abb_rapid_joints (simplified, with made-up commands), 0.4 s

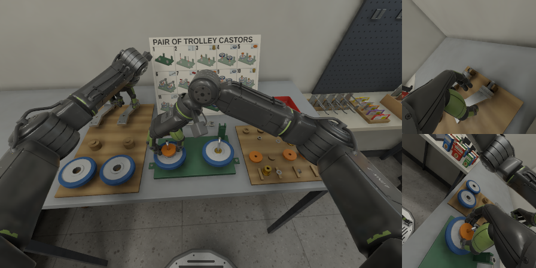R joints 72 14 -68 96 85 -72 -18, 405 98 83, 0 1 -100, -7 100 1, 37, tips 14 19 124, 24 71 125, 6 72 125, -11 43 56, -22 42 51. L joints 76 23 -64 56 30 -104 94, 647 297 57, 1 1 -100, -30 -95 -1, 44, tips 15 -17 124, 24 -76 125, 6 -76 125, -10 -40 66, -21 -39 60. Torso joints 380. Base. Head 0 48. Camera 103 1 489, 67 0 -75, 0 -100 0
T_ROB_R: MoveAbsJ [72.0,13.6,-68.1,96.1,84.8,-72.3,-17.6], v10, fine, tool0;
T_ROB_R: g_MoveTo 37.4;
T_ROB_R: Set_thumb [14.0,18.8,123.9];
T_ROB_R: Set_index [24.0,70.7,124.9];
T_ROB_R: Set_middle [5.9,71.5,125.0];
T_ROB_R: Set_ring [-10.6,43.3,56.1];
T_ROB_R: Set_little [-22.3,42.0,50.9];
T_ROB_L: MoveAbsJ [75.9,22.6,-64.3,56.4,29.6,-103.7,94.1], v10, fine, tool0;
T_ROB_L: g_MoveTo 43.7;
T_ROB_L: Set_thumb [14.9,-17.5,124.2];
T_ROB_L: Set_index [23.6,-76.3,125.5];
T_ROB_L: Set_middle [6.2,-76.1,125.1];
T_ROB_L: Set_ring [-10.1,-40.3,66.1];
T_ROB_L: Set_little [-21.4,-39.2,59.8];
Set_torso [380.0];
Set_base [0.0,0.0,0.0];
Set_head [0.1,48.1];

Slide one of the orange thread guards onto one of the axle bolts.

T_ROB_R: MoveAbsJ [70.9,13.9,-68.7,96.2,83.9,-71.4,-18.2], v30, fine, tool0;
T_ROB_R: g_MoveTo 40.5;
T_ROB_R: Set_thumb [14.1,16.2,124.2];
T_ROB_R: Set_index [24.0,73.2,124.9];
T_ROB_R: Set_middle [6.0,73.5,125.1];
T_ROB_R: Set_ring [-10.8,43.5,56.0];
T_ROB_R: Set_little [-22.0,42.0,50.7];
T_ROB_L: g_MoveTo 43.9;
T_ROB_L: Set_thumb [15.0,-17.6,124.2];
T_ROB_L: Set_index [23.6,-76.5,125.4];
T_ROB_L: Set_middle [6.2,-75.3,125.1];
T_ROB_L: Set_ring [-10.1,-40.3,66.2];
T_ROB_L: Set_little [-21.1,-39.3,59.9];
Set_base [0.0,-0.1,0.0];
Set_head [0.2,48.0];
